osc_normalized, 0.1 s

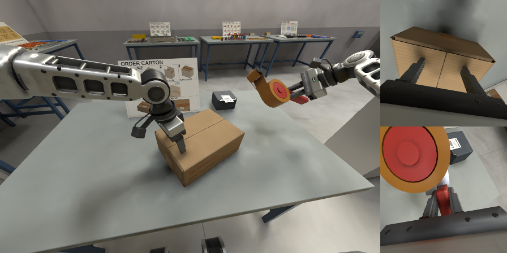R 574 -504 176, 50 45 -74, 86 -26 43, 22. L 416 -2 123, 8 -15 -99, 89 46 0, 80. Base. Head -8 42. Camera 122 -12 451, 74 -10 -67, -14 -99 0

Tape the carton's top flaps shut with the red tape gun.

[0.054, 0.050, 0.027, -0.052, -0.208, 0.151, 0.78, 0.000, 0.000, 0.000, 0.000, 0.000, 0.000, -0.45, 0.000, 0.000, 0.000, 0.000, 0.000]
